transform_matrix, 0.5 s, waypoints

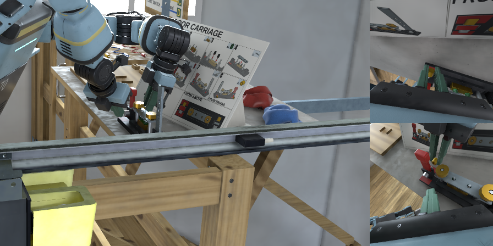R 414 10 54, 21 67 -71, 95 -30 0, 0. L 478 106 43, -29 1 -96, 48 -87 -16, 15. Base. Camera 674 -1553 555, -5 95 -31, 99 8 8
right matrix: 0.214 0.955 0.205 0.414 0.682 -0.297 0.668 0.010 0.699 -0.003 -0.715 0.054; gripper: 0.000
left matrix: 0.829 0.475 -0.295 0.478 0.500 -0.866 0.009 0.106 -0.251 -0.155 -0.955 0.043; gripper: 0.015
base: 0.000 0.000 0.000

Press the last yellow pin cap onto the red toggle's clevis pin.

right matrix: 0.220 0.944 0.245 0.398 0.633 -0.330 0.701 0.059 0.743 0.000 -0.670 0.034
left matrix: 0.829 0.476 -0.293 0.478 0.500 -0.866 0.008 0.105 -0.250 -0.153 -0.956 0.042; gripper: 0.000
